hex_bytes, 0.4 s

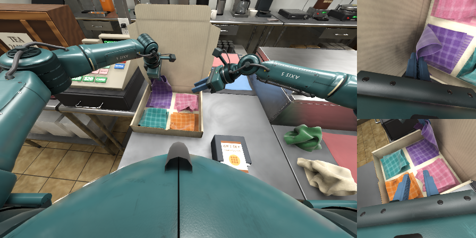R 78 327 432, -73 62 28, 35 0 94, 30. L -103 365 563, 4 90 44, -10 44 -89, 3. Base. Head 0 52. Camera 497, 0 79 62, 100 0 0

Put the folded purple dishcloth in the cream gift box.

800800800800800800BA481B8558B08207E07BCFFF800800800800800
